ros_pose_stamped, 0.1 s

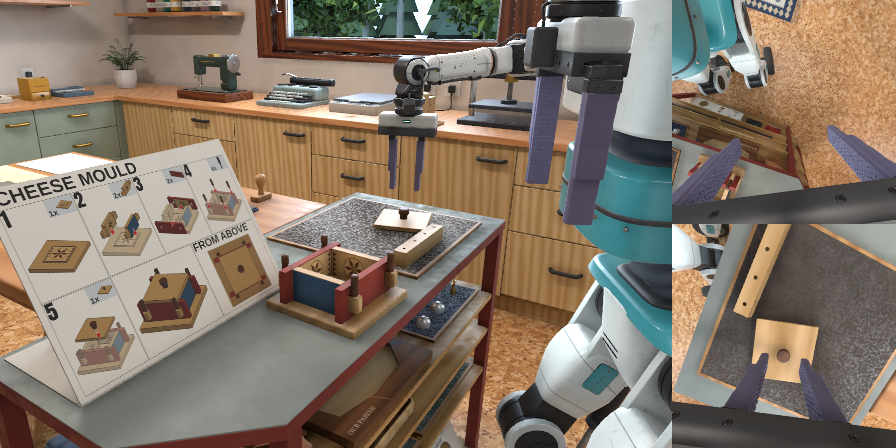R 380 -420 114, 0 0 -100, 98 -20 0, 46. L 261 270 305, 0 0 -100, 0 100 0, 128. Base. Camera 446 824 462, 7 -94 -34, -100 -8 0
right_pose: {position: {x: 0.3802, y: -0.4198, z: 0.1137}, orientation: {x: -0.776, y: -0.631, z: -0.002, w: 0.000}}
right_gripper: {position: 0.0464}
left_pose: {position: {x: 0.2613, y: 0.2705, z: 0.3054}, orientation: {x: 0.000, y: 1.000, z: 0.000, w: 0.000}}
left_gripper: {position: 0.1280}
base: {forward: 0.0000, left: 0.0000, turn_left: 0.000}

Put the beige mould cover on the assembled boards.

right_pose: {position: {x: 0.3797, y: -0.4262, z: 0.0900}, orientation: {x: -0.774, y: -0.633, z: -0.002, w: 0.001}}
left_pose: {position: {x: 0.2615, y: 0.2706, z: 0.3053}, orientation: {x: 0.000, y: 1.000, z: 0.000, w: 0.000}}
base: {forward: -0.0001, left: 0.0000, turn_left: 0.000}
